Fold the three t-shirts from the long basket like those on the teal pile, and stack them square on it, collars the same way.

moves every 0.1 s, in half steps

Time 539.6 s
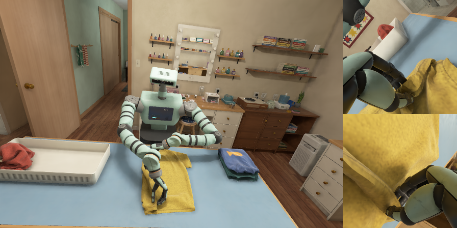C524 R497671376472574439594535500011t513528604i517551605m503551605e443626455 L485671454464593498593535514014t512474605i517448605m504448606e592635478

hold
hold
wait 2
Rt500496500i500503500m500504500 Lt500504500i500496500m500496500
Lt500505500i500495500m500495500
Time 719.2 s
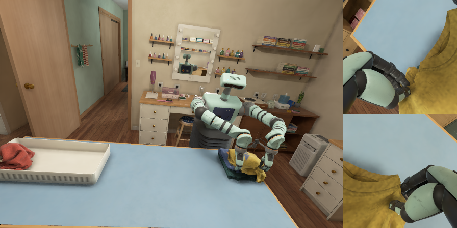C524 R619656435510590542476543413000t515537602i518549605m503547603e561594483 L658653431502590543506457590000t514463602i518453604m505456602e700604492

Lt504470480i498523488m499509496
Rt504531480i498473485m500490495
Lt505469479i498524487m501509495
Lt505469479m502507496
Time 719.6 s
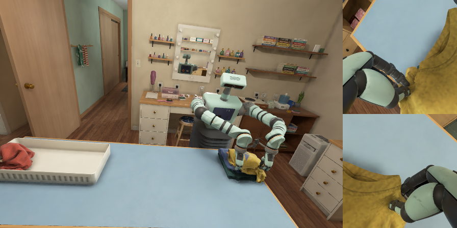C524 R619656435510590542476543413000t514537602i518549605m504547603e561594483 L658653431502590543506457590000t514463602i518454604m503458602e700604492

Ri498472485m500489495 Lm501508496
Rt504532479
Lt504469480
Ri498472484 Li498523487
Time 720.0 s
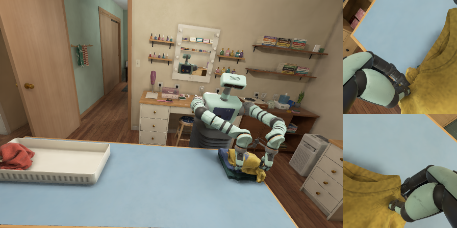C524 R619656435510590542476543413000t514537602i518549606m502546604e561594483 L658653431502590543506457590000t514462602i518455604m503459602e700604492

Rt504533478i498471484m502489494 Lt505469479i498524487
Lt505469479i498525486m501508496
hold
Lt505468478m500509495
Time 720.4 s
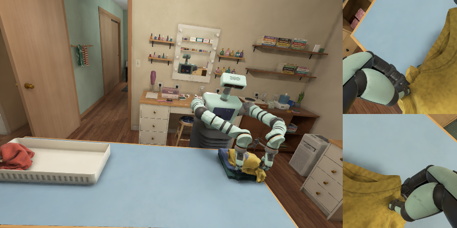C524 R619656435510590542476543413000t515537602i518549606m504546604e561594483 L658653431502590543506457590000t515461602i518455605m506458603e700604492

hold
Li498525485
L502498501
hold
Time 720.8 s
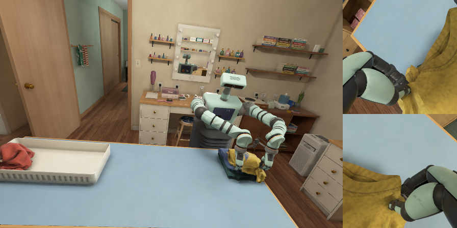C524 R619656435510590542476543413000t515537603i518549606m505546604e561594483 L658653431502590543505457590000t515461602i518454605m506458603e700604492

hold
hold
hold
hold
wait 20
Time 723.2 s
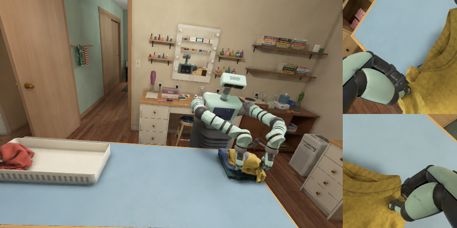C524 R619656435510590542476543413000t515537603i518549606m505546604e561594483 L658653431502590543506457590000t515461602i518454605m506459603e700604492

hold
hold
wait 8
R499486504498490499500 L500486506497506501500
R499476504497478501500 L500476511496510500500
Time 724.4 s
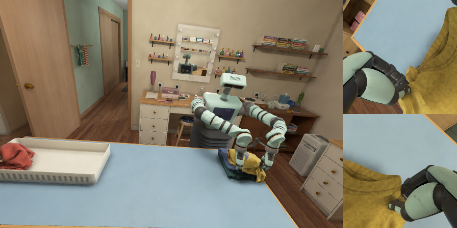C524 R619655435508591541481542411000t515537603i518549606m505546604e560594483 L658651431503591542508458590000t515461602i518454605m506459603e701604492

R500472504496474500500 L500474511494510500500
R500474504496476499500 L500476511496512500500
R499474504498476499500 L498474510496512500500
R499474504497476501500 L499474508495512502500
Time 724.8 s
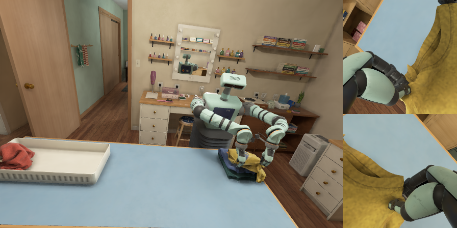C524 R618650436500592540498540408000t515537602i518549606m505546604e558593483 L658646433506592538516462591000t515461602i518454605m506459603e704602493

R499472504497476501500i498471483 L499474508495512502500
R499474504498476499500t504533478 L499476508496510500500
R499484504498486499500 L500484506
L500494506500502500500
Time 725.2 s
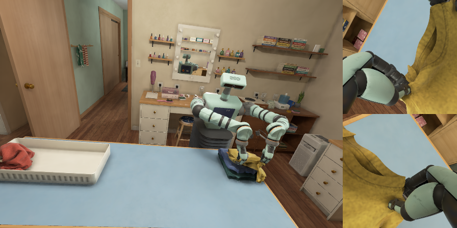C524 R617646436494592538511538408000t515537603i518549606m505546604e556592484 L658643433508593535522464591000t515461602i518454605m506459603e706600494

hold
R499498502500500500500
L499496502
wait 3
R501496503
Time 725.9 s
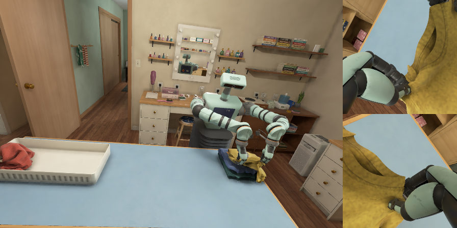C524 R617646436494592538511538408000t515537603i518549606m505546604e556592484 L658643433508593535522464591000t515461602i518454605m506459603e706600494

hold
hold
R499478513496494499500 L500482515495500502500
R501458524492488499500 L500466526490498503500
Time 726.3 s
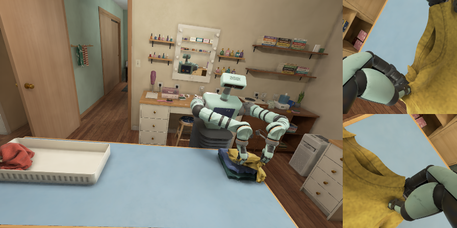C524 R617644436494593537512537408000t516537603i518549606m505546604e555591484 L658642434507594534522465591000t515461602i518454605m506459603e707600495

R501452530490488498500 L502460531490498503500
R499452530493488497500 L502462531493498501500
R500454526493486497500 L501462529493498501500
R501456524492486499500 L500464526490498503500
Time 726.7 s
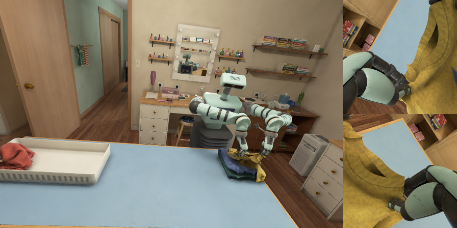C524 R617635442492595529522530407000t516537602i518549606m505546604e549586487 L658634440505596527521473594000t515461602i518454605m506459603e714595498

R500456526492488499500 L500464528490498503500
R500456528493488497500 L501462529493498501500
R501454529493488497500 L501460530493500501500
R501454529492488499500 L498462532492500503500
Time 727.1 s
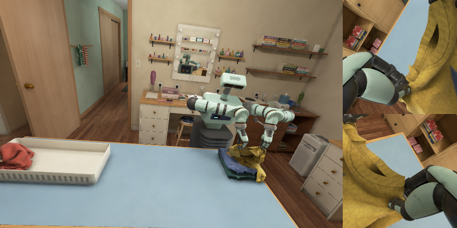C524 R617625447492597522532523408000t516538602i518549606m505546604e545581489 L658626446504598520521480596000t515461602i518454605m506459603e718590501

R500458532492492499500 L501462535490498503500
R500458539491498496500 L501460539490500503500
R502458544491500496500 L500460543491500501500
R501458546491500496500 L500460543491500501500
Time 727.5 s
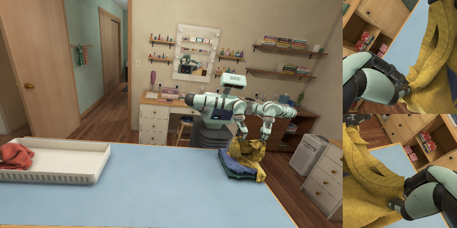C524 R617617455493599514535515408000t516538602i518549606m505546604e541576493 L658618454502599512520488597000t515461602i518454605m506459603e723585506

R499460545491500496500 L502458544490500503500
R500460543491500496500 L504460545490500503500
R502460544493500497500 L502460544490500503500
R502460544493500497500 L502460544490500503500
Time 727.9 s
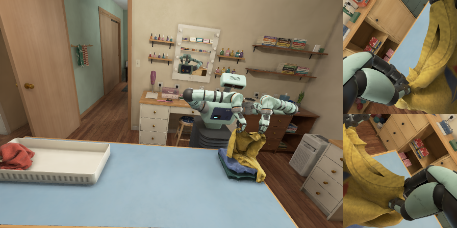C524 R617609464496600506535507407000t516538602i518549606m505546604e538570498 L659610463500600504521496598000t515461602i518454605m506459603e728580511

R500460543491500496500 L501458546491500501500
R501462541491500496500 L501462541491500501500
R500474526 L500476526
hold
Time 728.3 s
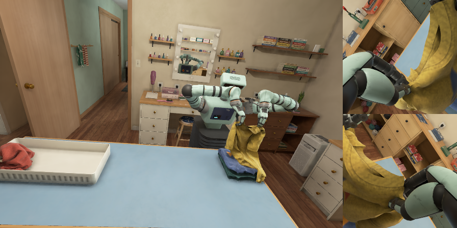C524 R618602472498600500535501407000t516538602i518550606m505546604e536565502 L659603471499600497521503598000t515461602i518455605m506459603e730575516

hold
hold
hold
hold
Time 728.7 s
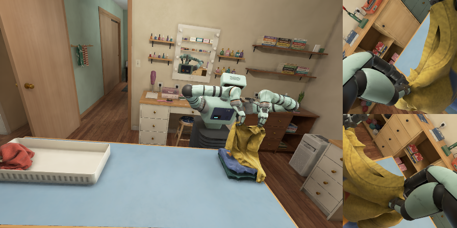C524 R618602472498600501535501407000t516538602i518550606m505546604e536565502 L659603470499600498521502598000t515461602i518455605m506459603e730575516

R500496506 L498494506
hold
R499496502
hold
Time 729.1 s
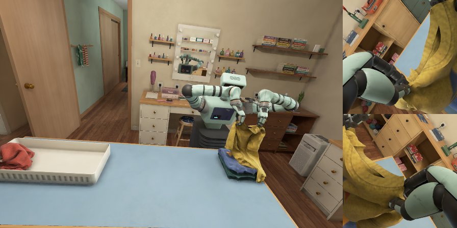C524 R618602472498600501535501407000t516538602i518550606m505546604e536565502 L659603471499600498521502598000t515461602i518455605m506459603e730575516

hold
hold
hold
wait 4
R499494502498500499500 L499494502497500501500
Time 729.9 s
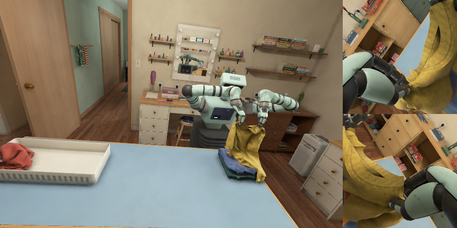C524 R618602472498600501535501407000t516538602i518550606m505546604e536565502 L659603471499600498521502598000t515461602i518455605m506459603e730575516

R501476492493500497500 L501476492493500501500
R500458483489500496500 L500458483488500502500
R500452478489500496500 L500452478488500504500
R500452478487500495500 L500450478486500503500
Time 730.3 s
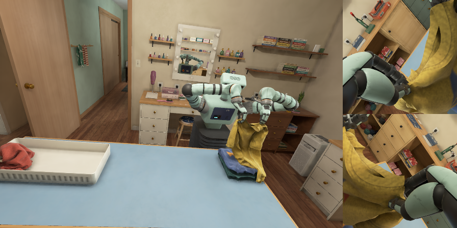C524 R618595468501600494535494407000t516538602i518550606m505546604e536564502 L659595467497600491520509597000t515461602i518455605m506459603e729573516

R500450478484500496500 L500450478486500503500
R498450478486500497500 L502452479486500503500
R498452478487500495500 L501452481486500503500
R500452478487500495500 L500450478486500503500
